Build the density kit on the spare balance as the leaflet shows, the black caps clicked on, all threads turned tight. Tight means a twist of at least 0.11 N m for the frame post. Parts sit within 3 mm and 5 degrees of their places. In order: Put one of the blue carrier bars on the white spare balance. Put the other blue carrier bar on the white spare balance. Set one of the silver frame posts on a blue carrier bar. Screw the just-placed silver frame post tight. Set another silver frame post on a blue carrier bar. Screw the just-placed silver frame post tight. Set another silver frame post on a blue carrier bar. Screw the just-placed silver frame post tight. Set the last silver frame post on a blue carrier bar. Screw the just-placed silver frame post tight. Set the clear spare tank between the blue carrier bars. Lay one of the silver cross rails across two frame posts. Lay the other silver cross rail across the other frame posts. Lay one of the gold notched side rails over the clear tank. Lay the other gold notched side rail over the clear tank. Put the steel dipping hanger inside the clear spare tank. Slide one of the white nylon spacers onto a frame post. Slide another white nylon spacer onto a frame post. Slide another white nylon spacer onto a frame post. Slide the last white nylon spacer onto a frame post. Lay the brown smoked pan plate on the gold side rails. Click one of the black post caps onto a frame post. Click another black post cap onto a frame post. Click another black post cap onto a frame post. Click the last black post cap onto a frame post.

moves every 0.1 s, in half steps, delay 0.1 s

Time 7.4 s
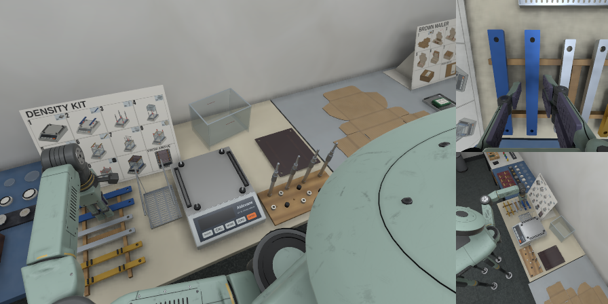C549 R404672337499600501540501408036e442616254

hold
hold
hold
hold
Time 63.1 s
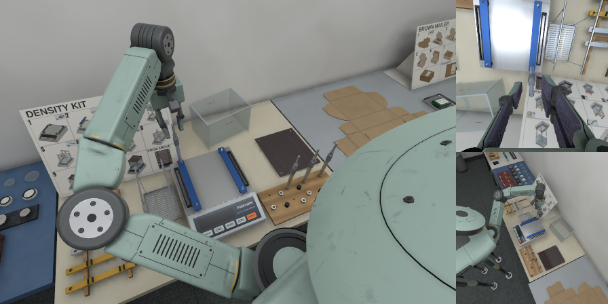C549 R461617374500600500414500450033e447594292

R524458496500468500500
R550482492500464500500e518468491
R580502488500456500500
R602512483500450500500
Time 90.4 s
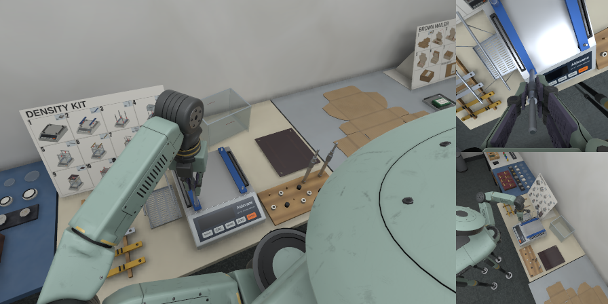C549 R479633334500600499596500471014e446599254

R502500504501618498500e499502502
R502500504500618500500e500498503
R503500503501616498500e502498501
R503500503501616498500e503496497
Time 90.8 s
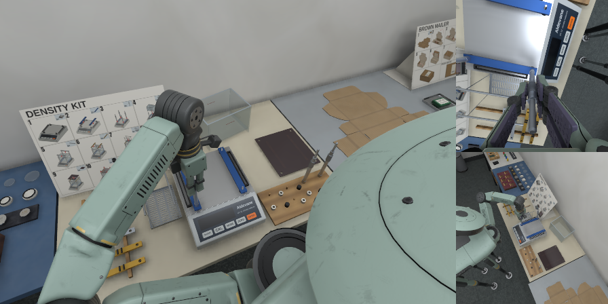C549 R478633334499600500537500407014e446599254

R503500503501616498500e501498498
R503500503500616500500e500498503
R504500501500616500500e502496501
R504500501500618500500e500500500
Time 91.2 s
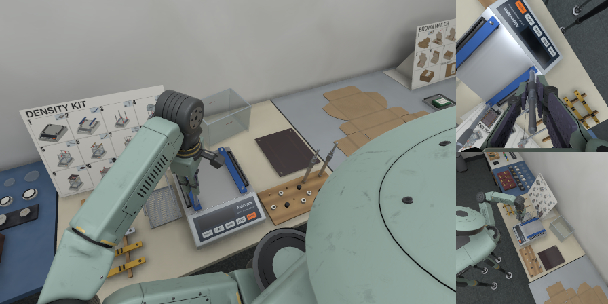C549 R478633334499600500462500408014e446599254

R503500500498616499500e499502502
R503500500498616499500e497502503
R503500500500618500500e494512508
R503500500500600500510e494512508
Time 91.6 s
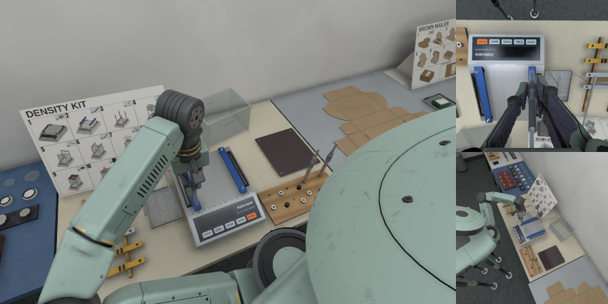C549 R479633334500600500405500470014e446599255

R500500500500522500509
R500500500500434500500e527450473
R501498498500394500500
R500498500500386500500e529452477
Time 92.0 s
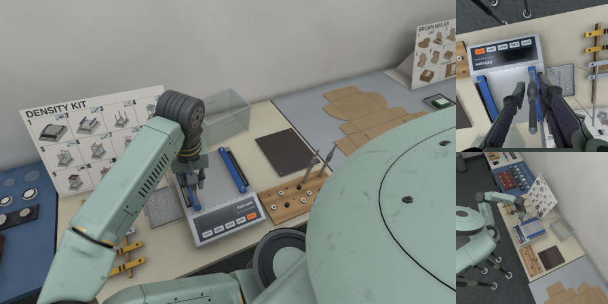C549 R479633334499600500410499457023e450592251

R500500500501386498500e510486490
R500502500501388498500e501500498
R500500500500388500500e500500500
R500500500500388500500e500500500
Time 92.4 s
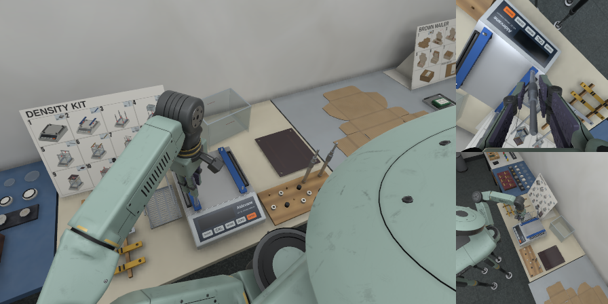C549 R479633334500600500463500407023e451590250

R500500500500386500500e501500498
R500500500500386500500e500500500
R500500500500388500500e500500500
R500500500500390500500e497502500
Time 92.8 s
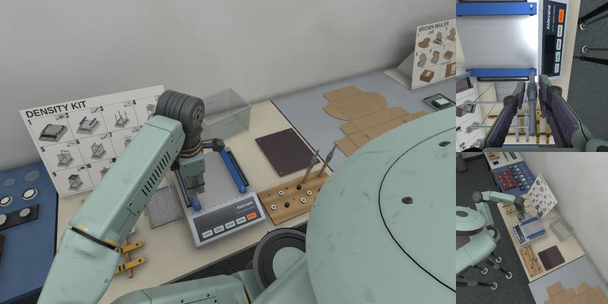C549 R479633334500600500556500417023e452590250

R500500500500388500500e497504500
R500500500500388500500e499504502
R500500500500386500500e500502500
R500500500500388500500e507490495
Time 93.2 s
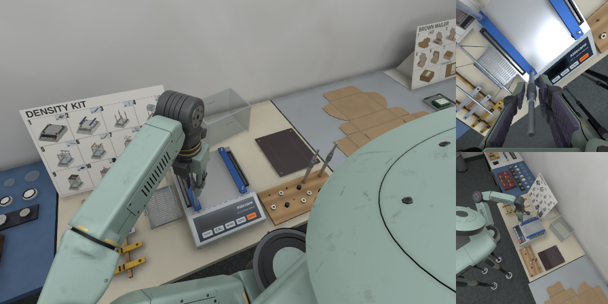C549 R479633334500600500597500477023e451590250

R500500500500386500500e507488495
R500500500500386500500e501496498
R500500500500386500500e499502502
R500500500500386500500e499502502
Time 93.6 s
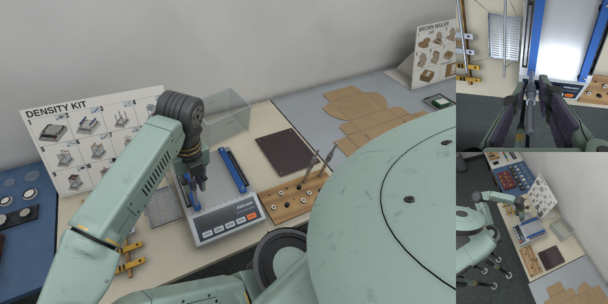C549 R479633334500600500574500568023e452589250

R500498500500388500500e500500500
R500500500500388500500e501498498
R500500500500386500500e496506502
R500500500500386500500e500500500
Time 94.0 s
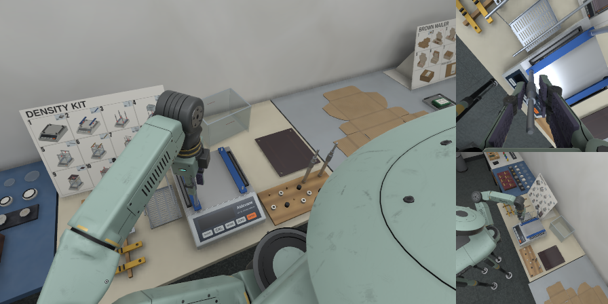C549 R479633334500600500508500600023e452589250

R500500500500388500500e504494498
R500500500500396500500e499504502
R500500500500436500500e493510505
R500500500500478500500
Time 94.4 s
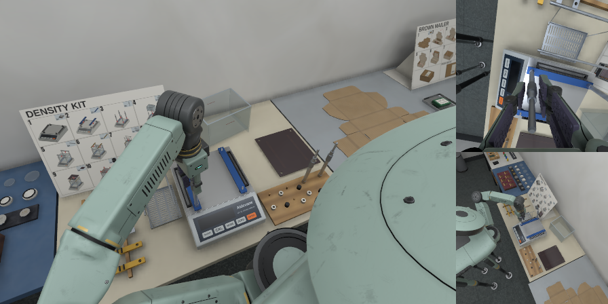C549 R479633334500600500433500574023e452590250

R500500500
hold
R500500500500502500484
hold
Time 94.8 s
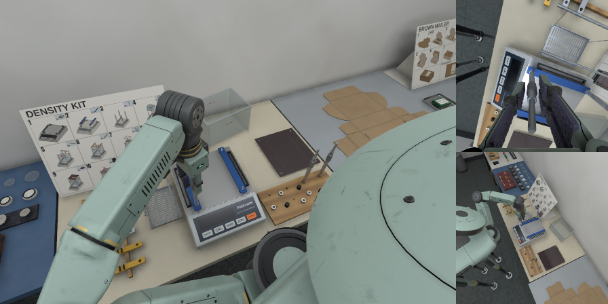C549 R479633334500600500432500573021e452590250

R500500500
hold
hold
hold
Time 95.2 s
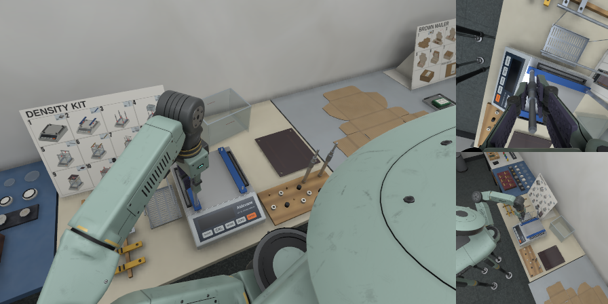C549 R479633334500600500432500574014e451590250

R499500502500506500500
R499500502500546500500
R499500502500590500500e466556529
R499500502500610500500e473548524
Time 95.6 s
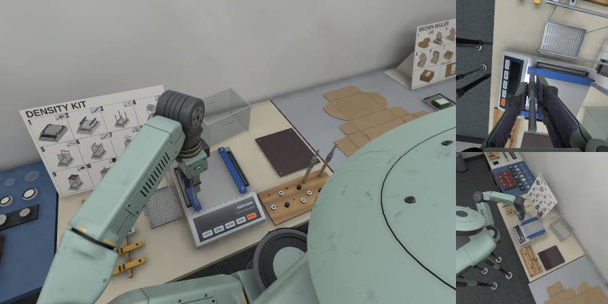C549 R479633334500600500452500588014e450592251

R499500502500612500500e490518510
R499500502500614500500e497504500
R497500503500614500500e498502499
R497500503500612500500e500500500
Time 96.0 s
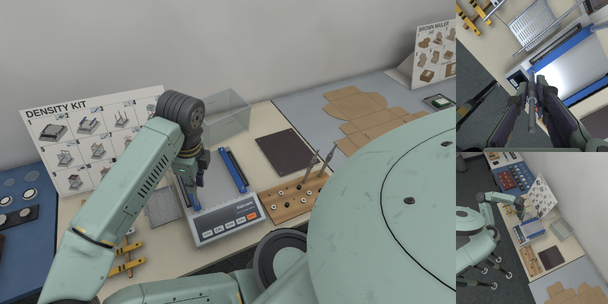C549 R479633334500600500544500590014e446598254

R499500504500612500500e499500502
R499500504500614500500e497502503
R499500504501616498500e499502502
R499500504503616500500e500500500
